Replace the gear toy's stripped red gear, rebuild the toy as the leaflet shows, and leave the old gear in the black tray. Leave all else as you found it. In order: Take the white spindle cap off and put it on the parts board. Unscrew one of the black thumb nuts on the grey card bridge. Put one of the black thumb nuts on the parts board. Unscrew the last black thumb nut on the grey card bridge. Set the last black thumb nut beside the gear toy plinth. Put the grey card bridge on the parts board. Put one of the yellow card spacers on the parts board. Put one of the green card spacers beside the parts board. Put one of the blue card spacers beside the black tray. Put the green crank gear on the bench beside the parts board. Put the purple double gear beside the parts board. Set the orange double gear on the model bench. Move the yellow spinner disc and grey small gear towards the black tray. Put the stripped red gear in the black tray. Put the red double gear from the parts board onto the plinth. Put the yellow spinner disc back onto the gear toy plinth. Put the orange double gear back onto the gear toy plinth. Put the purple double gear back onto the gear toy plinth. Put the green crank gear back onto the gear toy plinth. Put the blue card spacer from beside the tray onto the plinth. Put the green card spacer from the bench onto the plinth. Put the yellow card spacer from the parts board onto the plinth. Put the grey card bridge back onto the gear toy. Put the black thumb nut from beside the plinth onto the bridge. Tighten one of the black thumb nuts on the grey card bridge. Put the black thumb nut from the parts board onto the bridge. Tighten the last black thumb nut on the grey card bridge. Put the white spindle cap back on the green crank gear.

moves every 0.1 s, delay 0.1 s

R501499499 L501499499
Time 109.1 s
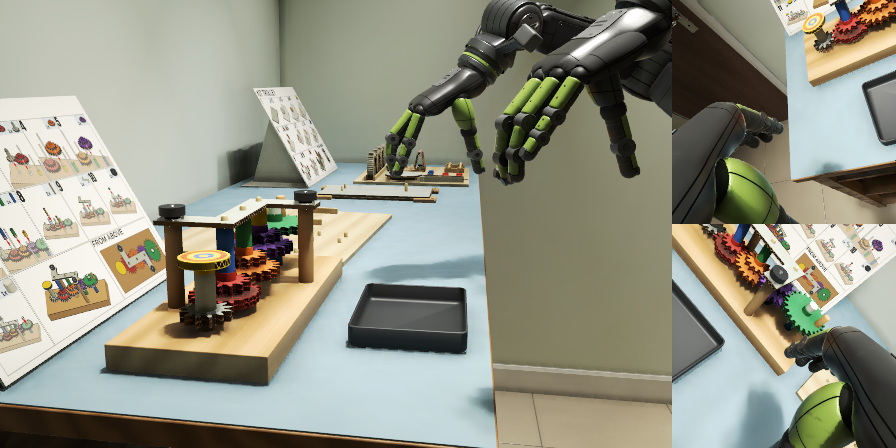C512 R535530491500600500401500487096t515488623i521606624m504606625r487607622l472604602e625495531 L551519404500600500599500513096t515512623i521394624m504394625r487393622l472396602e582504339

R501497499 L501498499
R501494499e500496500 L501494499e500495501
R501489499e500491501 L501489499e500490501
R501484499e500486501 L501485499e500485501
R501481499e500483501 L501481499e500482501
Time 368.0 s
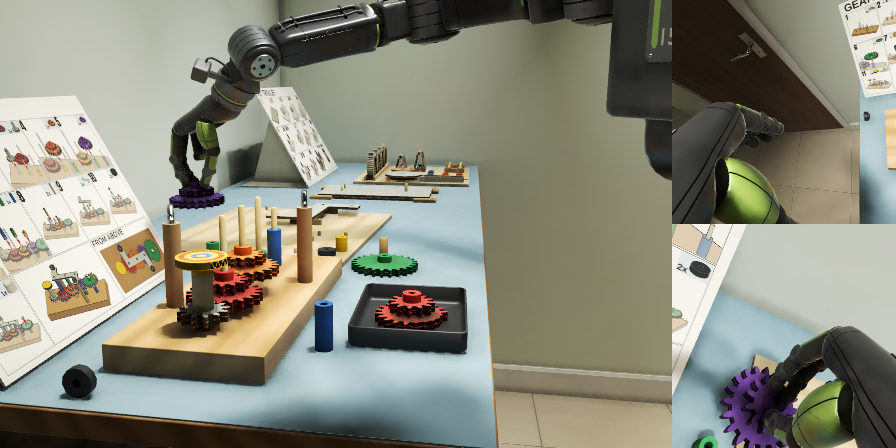C512 R446538524499600501414499551014t515532624i524562625m506560624r490542556l478542551e539473538 L508458396500600499594500535096t515512623i521394624m504394625r487393622l472396602e551444339

R527479454499502499500
R527480456500503499500e494496497
R526481454500503499500e488496493
R525483453500503499500e485498490
R525485452500503499500e481499487
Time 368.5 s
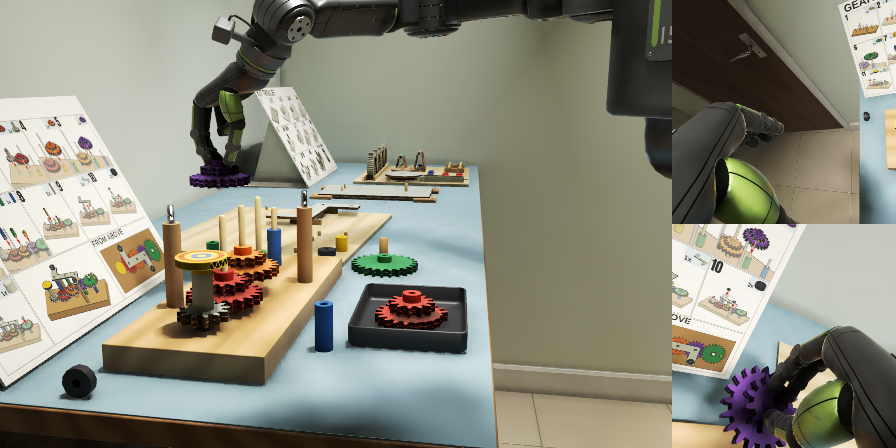C512 R459527500499600501417499555014t515532624i524562625m505560625r490543556l478542551e538471538 L508458396500600499594500535096t515512623i521394624m504394625r487393622l472396602e551444339

R526486452500503499500
R526490454500503499500
R524495459500503499500
R516505472
R508513486
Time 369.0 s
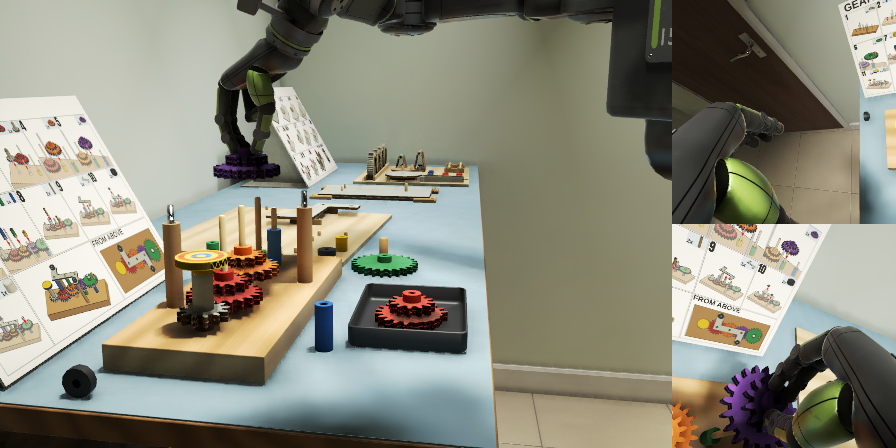C512 R472521476499600501420499560014t515532624i524562625m505560624r490543556l478542551e528471529 L508459396500600499594500535096t515512623i521394624m504394625r487393622l472396602e551444339

R504510495t500512496i499493498m501495498
R502503499t499509497i499494499m501497499
hold
Rt500510497
Ri499494498
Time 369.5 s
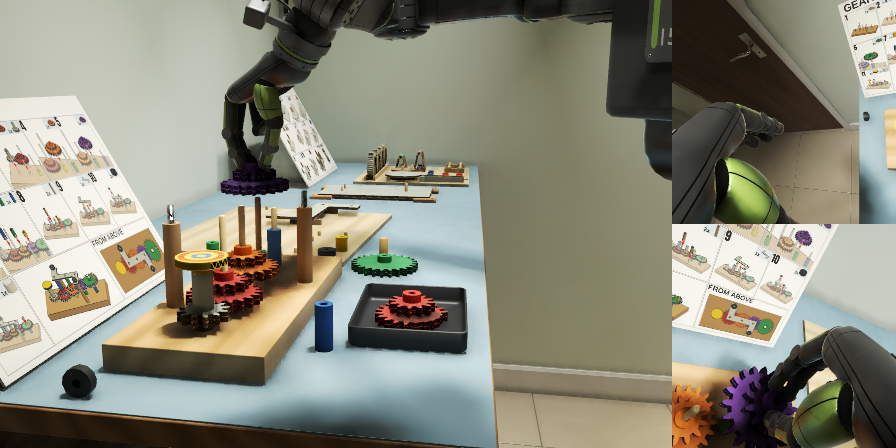C512 R474525472500600501420499561015t514532624i524562625m507560625r490543556l478542551e525473527 L508458396500600499594500535096t515512623i521394624m504394625r487393622l472396602e551444339

R503500501
R504502502
R503502502
hold
hold
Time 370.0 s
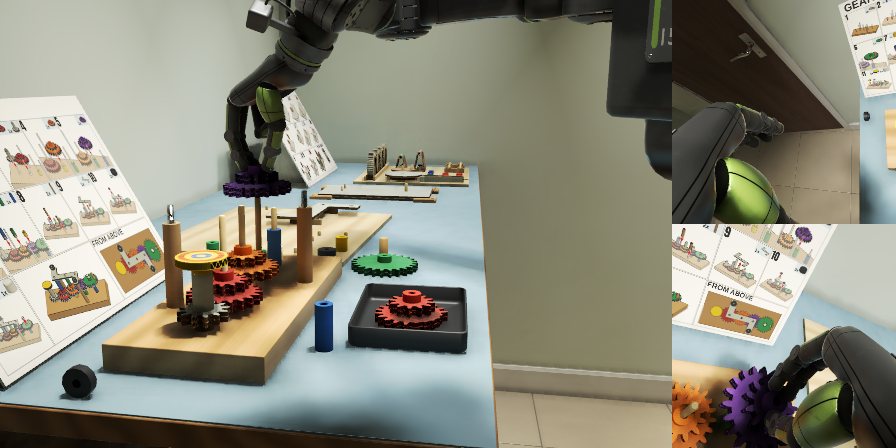C512 R474526473500600501420499561014t514532624i524562625m507560625r490543556l478542551e526473528 L508459396500600499594500535096t515512623i521394624m504394625r487393622l472396602e551444339

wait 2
R502499499499501500500t502510497m499496498
R502501500499502500500
R502503500
R501503499
R501503499
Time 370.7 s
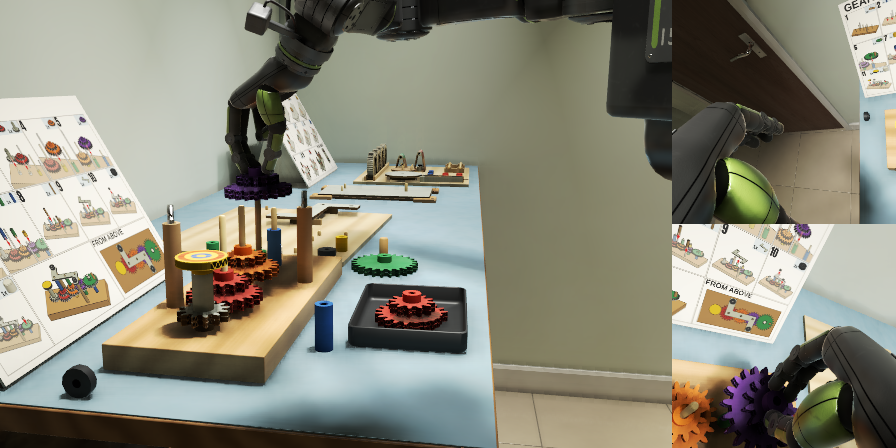C512 R475527473500600500421500562014t515532624i524562625m506560625r490543556l478542551e526474527 L508458396500600499594500535096t515512623i521394624m504394625r487393622l472396602e551444339

R501504499
R502504499
R502503500
R502503500
R502502500
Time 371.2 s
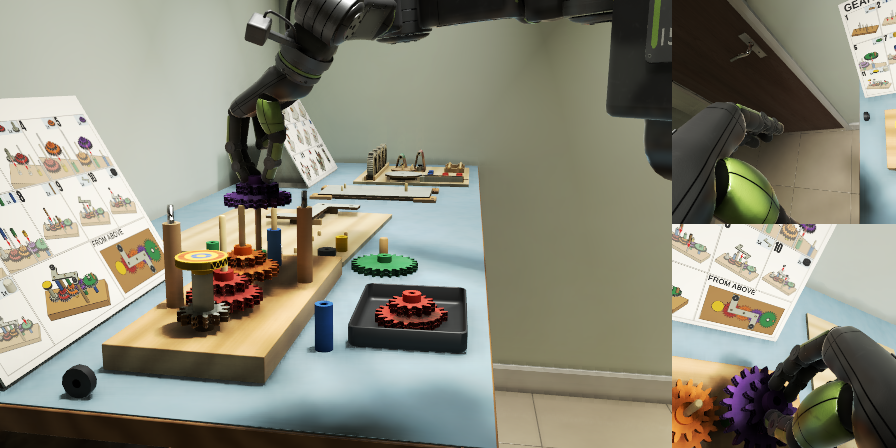C512 R475530473500600500421500562014t515532624i524562625m506560625r490543556l478542551e526474527 L507459396500600499594500535096t515512623i521394624m504394625r487393622l472396602e551444339

hold
hold
hold
R502506499
R503514499
